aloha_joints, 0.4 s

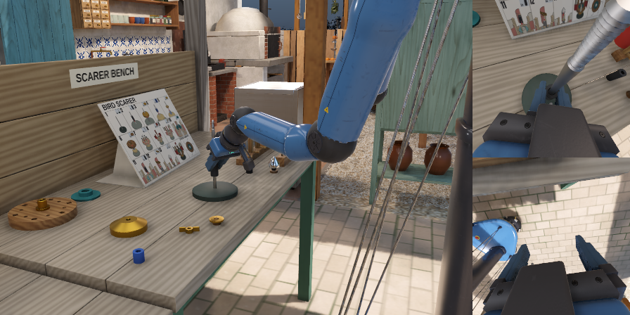R joints 72 27 79 0 -106 -72, 242 -704 125, 0 0 -100, 0 -100 0, 94. L joints -38 15 79 -3 -49 5, 565 -151 92, 58 -40 -71, -56 -83 0, 22. Torso joints 739. Base. Camera 77 982 464, 33 -90 -27, -94 -34 -2
[-0.663, 0.265, 1.383, -0.058, -0.863, 0.086, 0.23, 1.250, 0.474, 1.377, 0.000, -1.851, -1.250, 1.00, 0.739, 0.000, 0.000, 0.000]

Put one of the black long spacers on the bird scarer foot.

[-0.664, 0.264, 1.350, -0.063, -0.833, 0.091, 0.13, 1.250, 0.473, 1.380, 0.000, -1.852, -1.250, 1.00, 0.739, 0.000, 0.000, 0.000]
